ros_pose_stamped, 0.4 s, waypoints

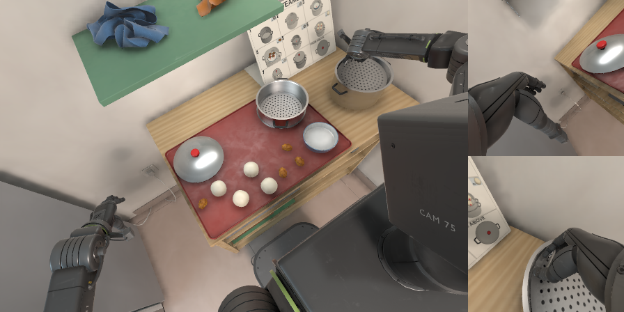R 562 -578 124, 39 1 -92, -1 -100 -1, 13, tips 14 21 105, 13 57 105, 6 36 60, -9 34 54, -18 33 49. L 449 405 208, 9 -1 -100, -99 14 -9, 81, tips 13 10 103, 18 -89 104, 3 -90 105, -11 -90 102, -24 -88 86. Base. Camera 133 146 793, 44 -15 -89, -53 -84 -13
right_pose: {position: {x: 0.5621, y: -0.5783, z: 0.1239}, orientation: {x: -0.980, y: 0.006, z: -0.199, w: 0.004}}
right_gripper: {position: 0.0133}
right_thumb: {thumb_x: 0.0141, thumb_y: 0.0206, thumb_z: 0.1046}
right_index: {index_x: 0.0129, index_y: 0.0568, index_z: 0.1052}
right_middle: {middle_x: 0.0057, middle_y: 0.0364, middle_z: 0.0604}
right_ring: {ring_x: -0.0086, ring_y: 0.0338, ring_z: 0.0539}
right_little: {little_x: -0.0181, little_y: 0.0330, little_z: 0.0489}
left_pose: {position: {x: 0.4485, y: 0.4048, z: 0.2082}, orientation: {x: -0.656, y: 0.754, z: -0.034, w: 0.029}}
left_gripper: {position: 0.0806}
left_thumb: {thumb_x: 0.0127, thumb_y: 0.0103, thumb_z: 0.1033}
left_index: {index_x: 0.0177, index_y: -0.0890, index_z: 0.1043}
left_middle: {middle_x: 0.0033, middle_y: -0.0895, middle_z: 0.1052}
left_ring: {ring_x: -0.0105, ring_y: -0.0901, ring_z: 0.1021}
left_little: {little_x: -0.0237, little_y: -0.0879, little_z: 0.0857}
base: {forward: 0.0000, left: 0.0000, turn_left: 0.000}

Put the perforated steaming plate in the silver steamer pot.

right_pose: {position: {x: 0.5633, y: -0.5778, z: 0.0908}, orientation: {x: -0.984, y: 0.007, z: -0.175, w: 0.007}}
right_gripper: {position: 0.0117}
right_thumb: {thumb_x: 0.0126, thumb_y: 0.0213, thumb_z: 0.1045}
right_index: {index_x: 0.0127, index_y: 0.0549, index_z: 0.1052}
right_middle: {middle_x: 0.0056, middle_y: 0.0368, middle_z: 0.0604}
right_ring: {ring_x: -0.0087, ring_y: 0.0338, ring_z: 0.0540}
right_little: {little_x: -0.0176, little_y: 0.0331, little_z: 0.0485}
left_pose: {position: {x: 0.4486, y: 0.4050, z: 0.2081}, orientation: {x: -0.656, y: 0.754, z: -0.035, w: 0.029}}
base: {forward: 0.0000, left: -0.0001, turn_left: 0.000}
